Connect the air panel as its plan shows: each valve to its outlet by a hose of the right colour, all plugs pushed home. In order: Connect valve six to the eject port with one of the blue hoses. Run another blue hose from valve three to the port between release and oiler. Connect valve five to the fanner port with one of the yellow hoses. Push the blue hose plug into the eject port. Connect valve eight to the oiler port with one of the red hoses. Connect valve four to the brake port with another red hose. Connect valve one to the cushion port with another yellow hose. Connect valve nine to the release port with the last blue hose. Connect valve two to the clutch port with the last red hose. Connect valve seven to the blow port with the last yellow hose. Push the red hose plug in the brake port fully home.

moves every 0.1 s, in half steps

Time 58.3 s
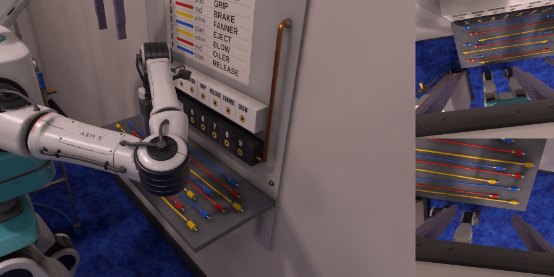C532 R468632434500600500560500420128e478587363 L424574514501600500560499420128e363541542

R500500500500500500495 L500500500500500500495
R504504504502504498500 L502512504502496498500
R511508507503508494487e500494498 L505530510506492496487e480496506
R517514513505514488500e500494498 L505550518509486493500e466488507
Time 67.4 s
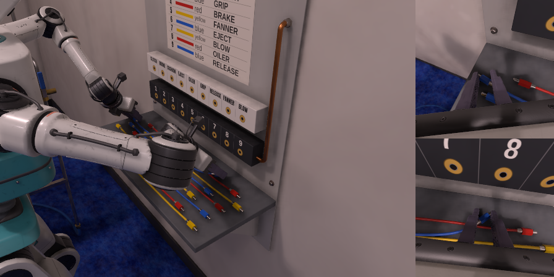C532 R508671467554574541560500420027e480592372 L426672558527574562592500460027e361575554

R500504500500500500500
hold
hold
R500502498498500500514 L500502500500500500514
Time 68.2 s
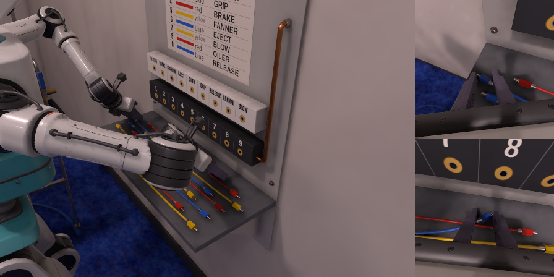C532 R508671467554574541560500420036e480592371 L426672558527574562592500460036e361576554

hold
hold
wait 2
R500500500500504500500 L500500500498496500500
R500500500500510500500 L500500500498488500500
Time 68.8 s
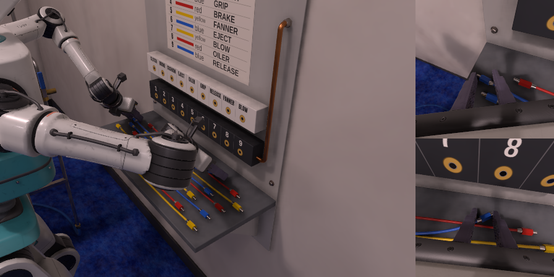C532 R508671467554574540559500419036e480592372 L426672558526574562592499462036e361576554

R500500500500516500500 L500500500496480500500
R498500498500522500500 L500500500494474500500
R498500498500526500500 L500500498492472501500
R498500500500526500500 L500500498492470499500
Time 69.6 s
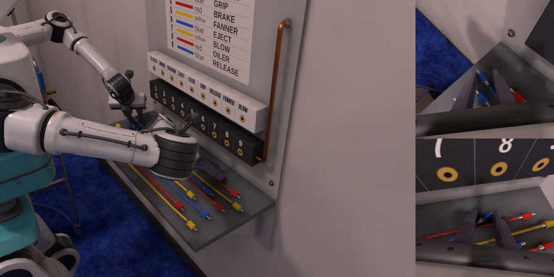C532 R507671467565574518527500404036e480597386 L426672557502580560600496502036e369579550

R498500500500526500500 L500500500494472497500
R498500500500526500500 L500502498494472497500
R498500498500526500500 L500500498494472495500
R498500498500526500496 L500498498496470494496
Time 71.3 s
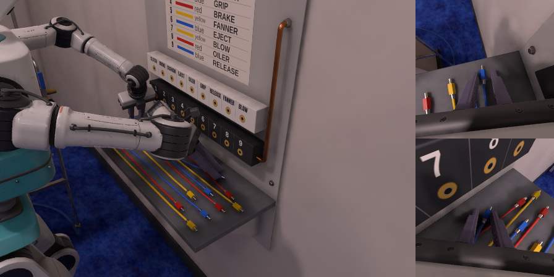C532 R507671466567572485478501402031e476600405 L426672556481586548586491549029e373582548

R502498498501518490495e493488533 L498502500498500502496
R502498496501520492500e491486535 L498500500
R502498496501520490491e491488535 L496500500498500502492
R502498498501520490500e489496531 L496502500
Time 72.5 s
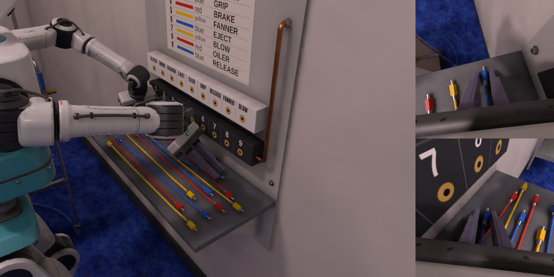C532 R507671465571564469455507411025e472596419 L425672556479586546587494550022e374583548

R500500500500500500475 L500500500500500500478
hold
hold
hold
hold
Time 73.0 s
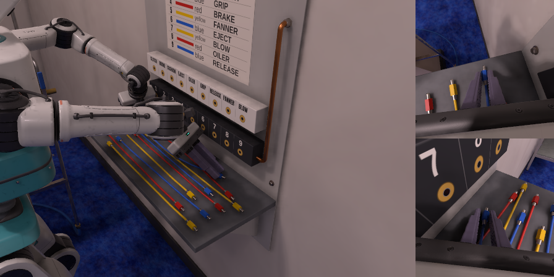C532 R507671465571564469455507411015e472596419 L425672556479586546587494550014e374583548

hold
hold
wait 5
R496488496498492500500 L498486496500506502500
R489474493496482498500e515470483 L495470490500512506500
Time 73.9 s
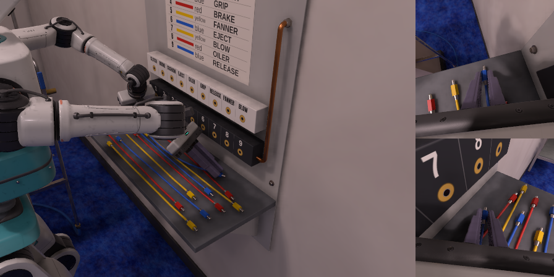C532 R507669465572563472459506409014e473595418 L424670556480586547588495547014e373582548

R483464489496476496500e518452480 L493454489501518508500
R481460486494472497500e520450472 L493446487503522508500
R481458488494472498500 L495444484503524508500
R483460491494474498500 L497444482503526508500
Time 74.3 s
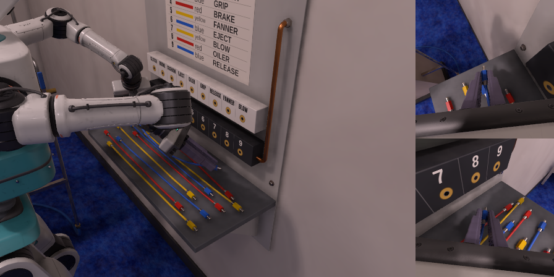C532 R502660462578561486480503402014e477585412 L423658552484584552595500530014e371575549

R486462495496474498500 L498446480504528506500
R486460497496474500500 L502446480504530502500
R486460497498476500500 L506446477504532502500
R484464499498476500500 L508446475506534502500
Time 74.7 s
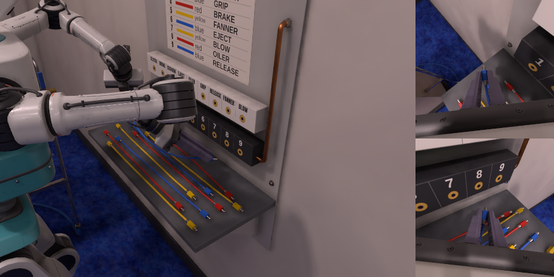C532 R499651461580561500500501400014e480578404 L423646548496582558600500506014e368567550

R484468501498476500500 L510448475506534500500
R484470503498476500500 L512450475504532498500
R487474507498478500500 L516454473504532498500
R489478509500478500500 L518456472504532500500
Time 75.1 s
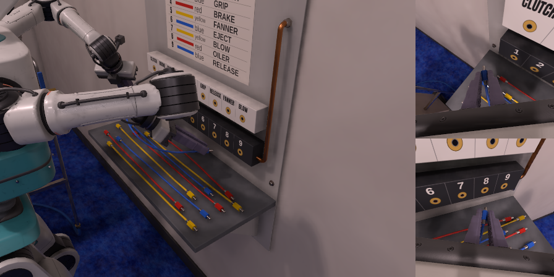C532 R496645463578561514518500402014e481572398 L426635542513579560598499480014e365560550

R489484511500478500500 L524458470502532502500e493468493
R489486515500478500500 L529460467500530500500
R488490519498478500500e502498478 L537460463500530500500
R484490525500478500500e503502484 L545460456500530500500
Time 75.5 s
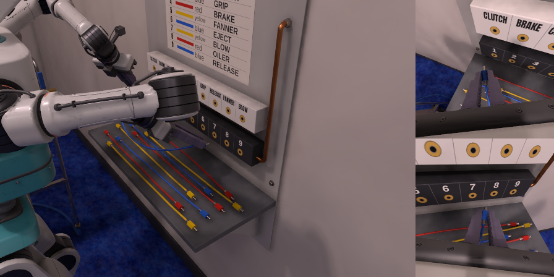C532 R493642466575561527535499406014e481569392 L433626534526579556590500457014e364554548

R480492530500478500500 L552462450500530500500
R479494532500478500500 L558462447500530500500
R475496534500478500500 L562466445500530500500
R475494536502480500500 L564468445500530498500
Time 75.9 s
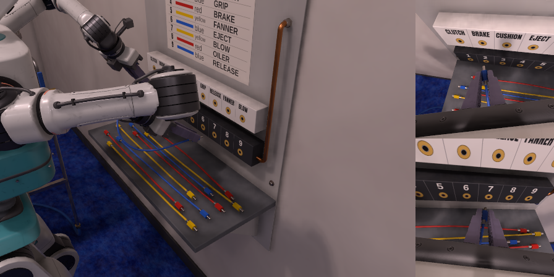C532 R488641474569561539550499413014e481569392 L446618522538579548578500438014e370550544

R479496534500482502500 L566476446498528498500
R483498532500482502500 L566484452498526498500
R491502531500484500500 L567494460500522500500
R501506532500488500500 L568500468500520500500
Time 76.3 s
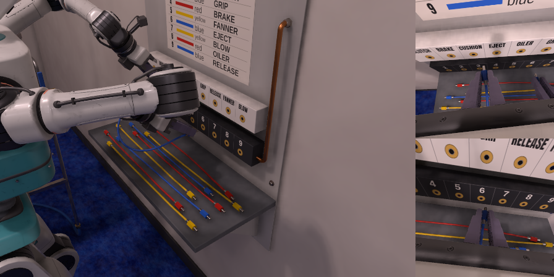C532 R485641481564561547560499420014e481568393 L461615511546579540566500424014e378550538

R506508528500492500500 L556504479500516498500
R508508521500494500500 L537504491500510498500
R507504511 L518502497
L506500500
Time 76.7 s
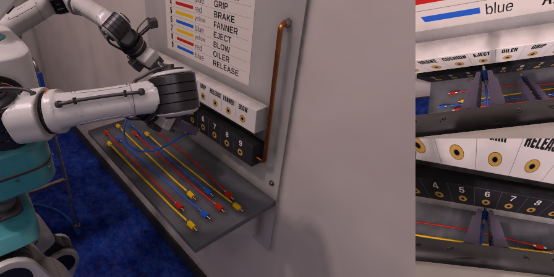C532 R487642485562561549563499422014e481569394 L468616509549579537561500420014e382552535

hold
hold
R502498502 L502500502
R504498504502500500500 L504500504500502500500
R507498507 L504500506
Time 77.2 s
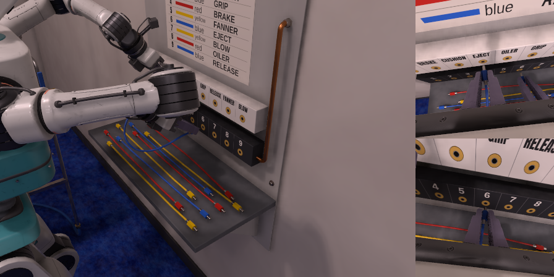C532 R487642485562561550563500422014e481569394 L469616509549579537560500420014e382552535

R507498507500498498500 L507498507500502498500
R505498508500498498500 L507498507
R504498506 L504500506
L502500502502500500500
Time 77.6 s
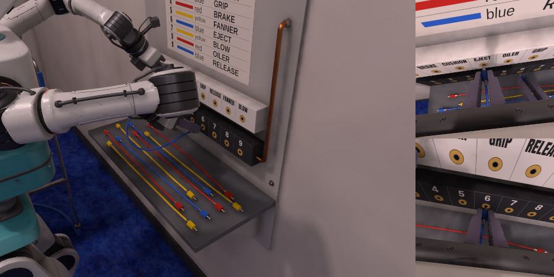C532 R489641487562560550563499423014e481569394 L470615511550579536559499419014e381552536

hold
hold
hold
R502500500
R504500502
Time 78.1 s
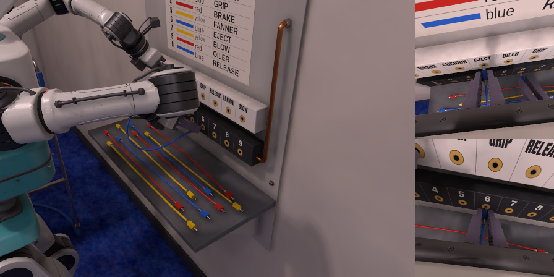C532 R489641487562560550563500423014e481569394 L470615511550578537559500419014e381552536

R506500503
R506500505
R504500506
R506498505
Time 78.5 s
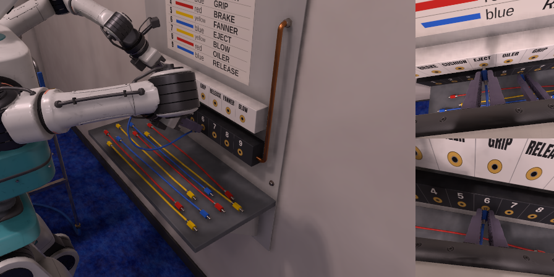C532 R490641488562560550563500423014e481569394 L470615511550578537559500419014e381552536

R508498505
R508498505
R511498507
R511498507
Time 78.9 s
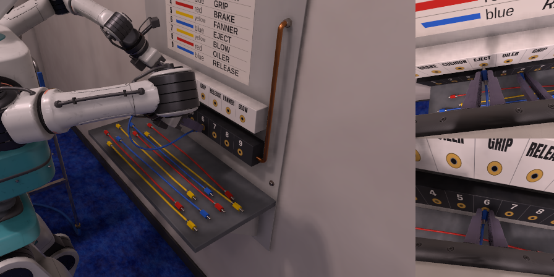C532 R491641488562561550563500423014e481568395 L470615511550578537559500419014e381552536

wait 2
R509500507
R511498507
R513498509504500498500
R515498511
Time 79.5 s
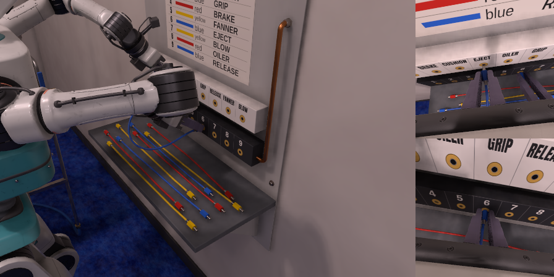C532 R491641489562561550563500423014e481569395 L470615511550578537559500419014e381552536

R515498511
R515498511502500496500
hold
R515498511
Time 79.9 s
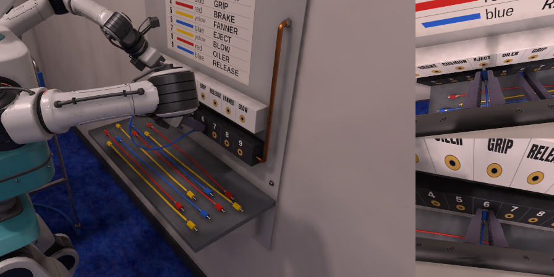C532 R492641489562560550563500423014e481569395 L470615511550578537559500419014e381552536

R517498513504500496500
R519498514
R521498514
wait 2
R517498513
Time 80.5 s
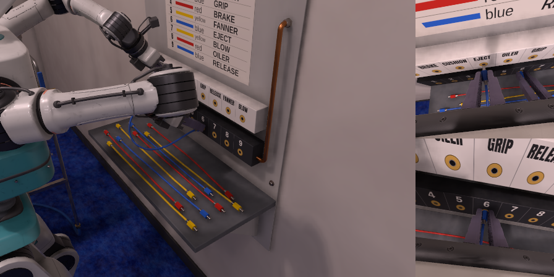C532 R492641489562560550563500423014e481569395 L470615511550578537559500419014e381552536

R513498509502500498500
R506498505
R502498502502500498500
R498498498
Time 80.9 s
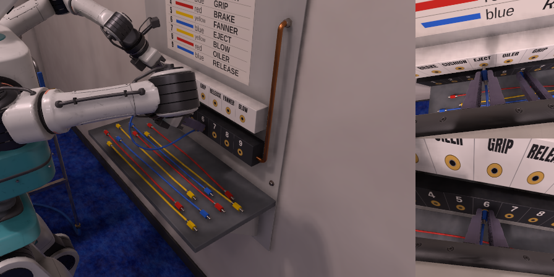C532 R492641489562560550563499423014e481569395 L470615511550578537559500419014e381552536

R496498496500500500500
R494498497
hold
hold
R496498496500500500515 L500500500
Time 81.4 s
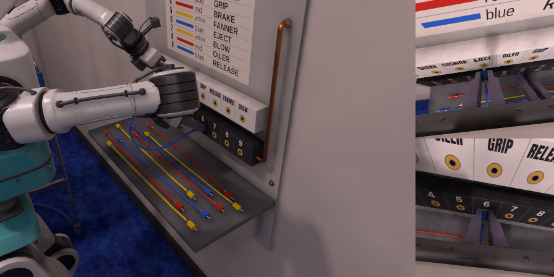C532 R492641489562560550563499423014e481569395 L470616511550578537559500419014e381552536

R496498496500500500512 L502500500
R498498498 L502500500
hold
L502500500
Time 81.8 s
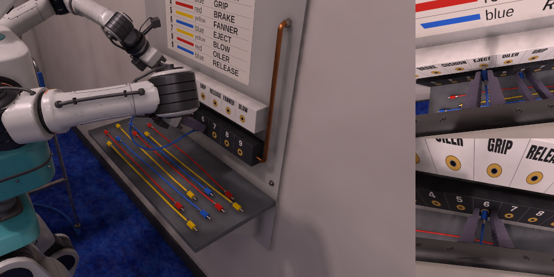C532 R492641489562560551563500423026e481569395 L470616511550578537559500419014e382552536

L506500503
L508500505
L508500505
L509500507500500498500
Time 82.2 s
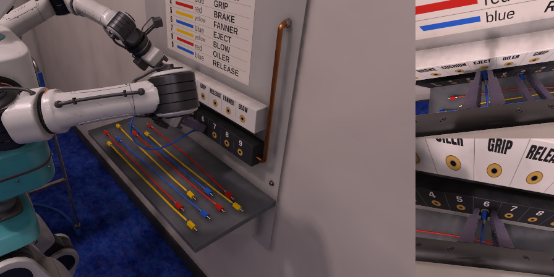C532 R492641489562560550563499422026e481569395 L472616512550579537559500420014e382552535

L511500509
L511500509502500496500
L513500509
L515500513
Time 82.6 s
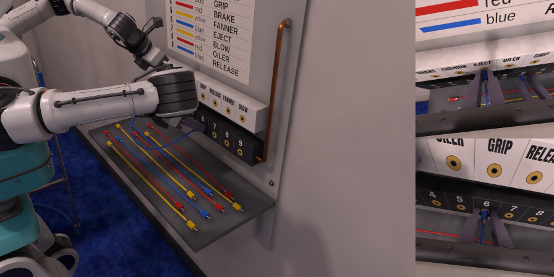C532 R491641489562560550563499422026e481569395 L472616513550578537559500419014e382553536

L517500515504500496500
L519500514
L519500514504500496500
L519500514
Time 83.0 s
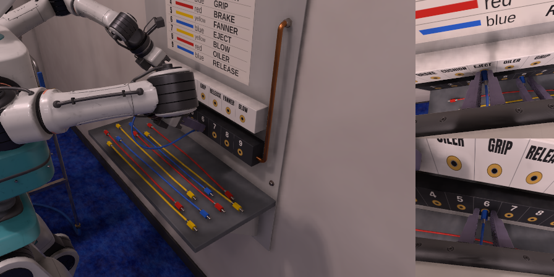C532 R491641489562560550563499423026e481569395 L473616513551578537559500419014e383553535

hold
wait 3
R506506502
R506506503
hold
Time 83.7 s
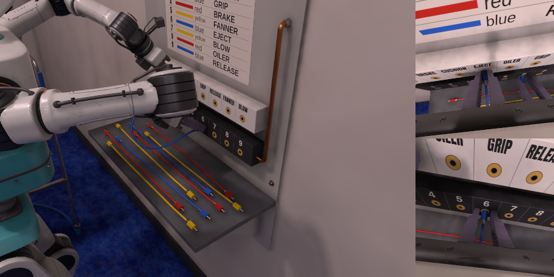C532 R492641489562560550563499422026e481569395 L473616513550578537559500420014e383553535

hold
R504504502
L515500513
L511500509502500496500
L506500505500500498500
L502500502
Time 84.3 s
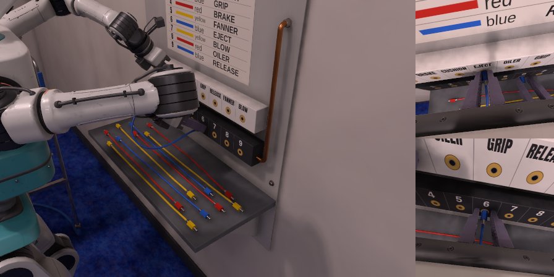C532 R492641489562560550563499422026e481569395 L473616513550578537559500420014e383553535

L498500498500500500500
L496500496
L494500495
hold
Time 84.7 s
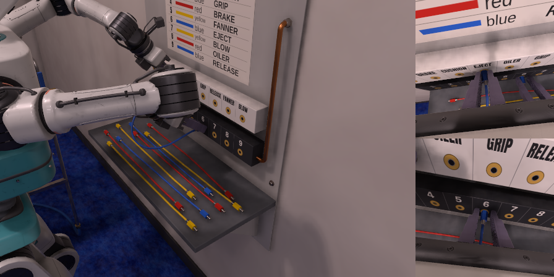C532 R492642489562560550563500422026e481569395 L473616513551578537559500420014e382553536

L494500495498500502500
hold
hold
L496500496498500502514
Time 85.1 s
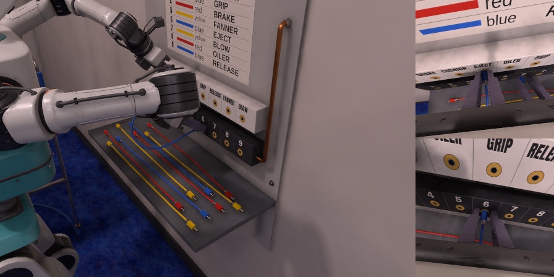C532 R492642489562560550563500422026e481569395 L473616513551578537559500420014e382553536

hold
L496500498
R498498498 L496498496500500500492
R496492496 L494492497
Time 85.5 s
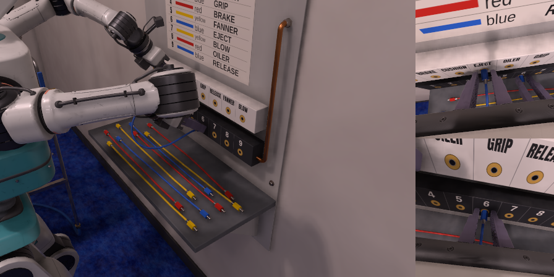C532 R492641489562560550563499423026e481569395 L472615513550578537559499419028e382553536

R493484493 L489486493500500500486
R489474489 L485480489
R485468487500500500504 L485474485500500500497
R483466487e495472490 L483470485
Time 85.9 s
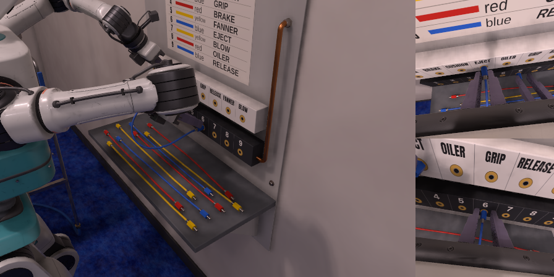C532 R489635487562560551563500423026e481566393 L469610510551578537559499419024e381550536

R485468487 L483472487500500502512
R487474491 L487478491
R492482495 L491484493500500500500
R498492496
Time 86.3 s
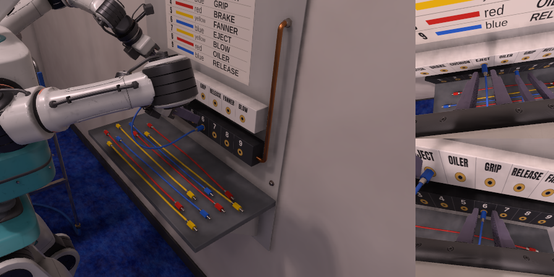C532 R487630485562560551563500423030e480562391 L467606508550578537559500419028e379548535

hold
hold
R500500500500500500503 L500500500
hold
hold
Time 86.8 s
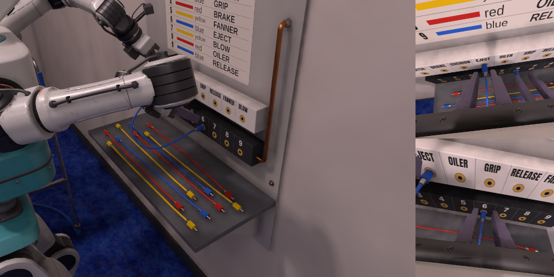C532 R487630485562560551563500423033e480561391 L467606508550578537559500419028e379548535

R500502500500500500496
R500500498 L498500502
R505498488498508502500 L489500507500494500500
R510494475497516506493 L477502514498488502500
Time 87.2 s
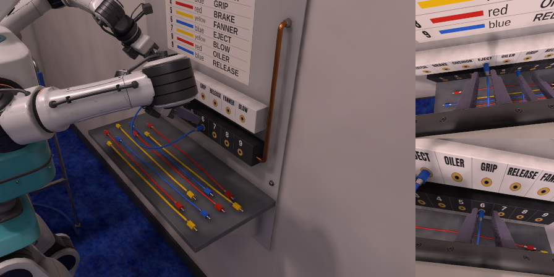C532 R487630483563561547560500420026e480561390 L465606509549579538562500421028e379547535

R513492465497524508500 L464504521498482502500
R516492455495530508500 L454504526498476502500
R516492451495532508500 L452508528496474504500e483490507
R516494451495532508500 L454510528496476504500
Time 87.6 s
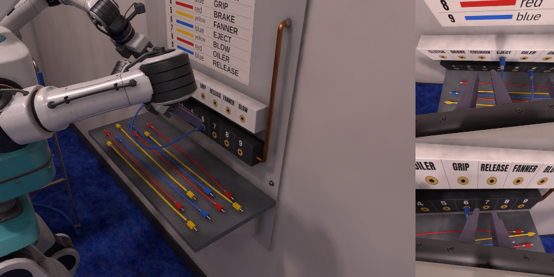C532 R491628472568567531541501409026e479559390 L455607515540580544574499433028e375546537

R516496453495532510500 L454510528496476504500
R516498457495532510496 L456512528496474504500
R515500459497530510500 L458516526496474502500
R515500461497530510495 L460518525496474502500
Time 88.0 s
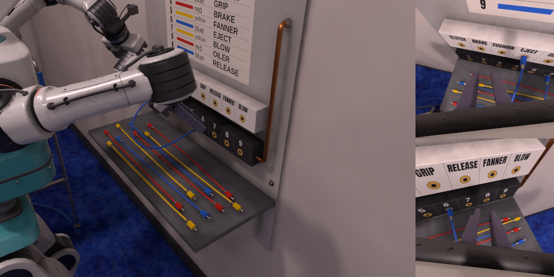C532 R494628463567573513518500402021e479558389 L445610521530582548586499449028e372546540

R515500463497530510500 L462516525496474502500
R515500465499528510500 L466516525496474502500
R515502467499528510500 L470518525496474502500
R516504471499528510497 L474520524496472502500
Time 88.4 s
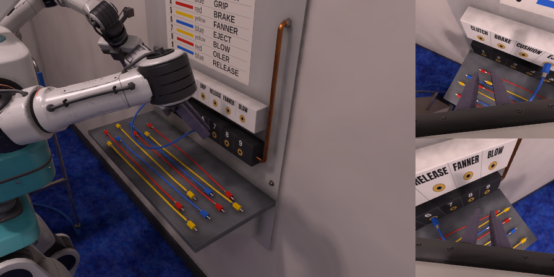C532 R497628455562578497496500400018e479559387 L438614527518584551595499467028e370548542

R514508475501526510507 L476526526496472502500
R514512475501526508500 L478530526496474502500
R514518475501526508500 L478534524496472500500
R512524477503526508496 L478538524496472500500
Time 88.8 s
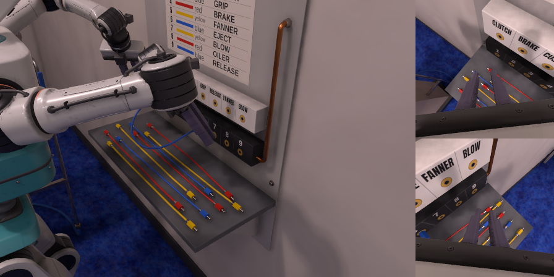C532 R500631449555583486476500403018e480560387 L433621532506586550599499489028e370551544

R512530477503528508500 L480544524496472500500
R512536477503528508495e502512504 L480548522496470500500
R512540477502528506505 L480554522496468500500
R510544479502528506506 L482556520496468498500
